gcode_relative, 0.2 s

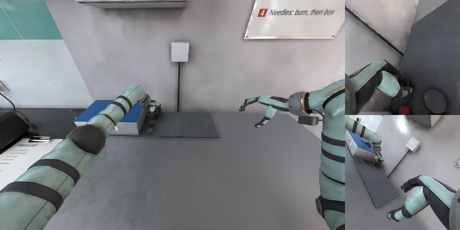R 514 -270 187, 20 26 -94, 86 41 30, 62, tips 13 2 105, 18 77 105, 3 77 105. L 729 113 26, 0 0 -100, -71 70 0, 11, tips 13 -23 104, 13 -57 105, 5 -37 58. Base. Head 1 27. Camera 180 1 446, 79 2 -61, 2 -100 -1

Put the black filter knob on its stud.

T1 G91 G1 X0.0 Y0.0 Z0.0 A0.0 B0.0 C0.0 S62.1
T2 G91 G1 X0.1 Y0.0 Z5.7 A0.0 B0.0 C0.0 S0.0
T2 M100 (middle) 0.0 0.0 -1.4
